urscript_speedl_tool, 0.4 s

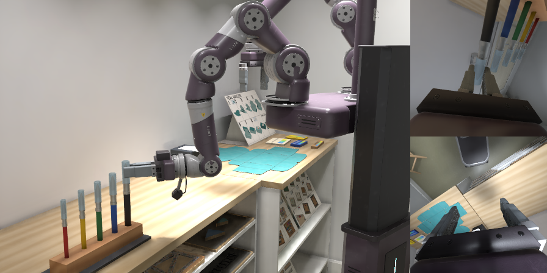R 173 145 1586, 0 100 0, -76 0 -65, 94. L -208 333 1169, -98 4 -18, 18 0 -98, 21. Base. Camera 1396, 0 20 98, 100 0 0

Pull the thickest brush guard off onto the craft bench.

speedl(in_tool([0.000, 0.000, 0.000, 0.00, 0.00, 0.00]), a=5) # right
rq_move(0) # right
speedl(in_tool([-0.003, -0.001, 0.000, 0.00, 0.00, 0.00]), a=5) # left
rq_move(210) # left
set_base([0.000, 0.000, 0.000])
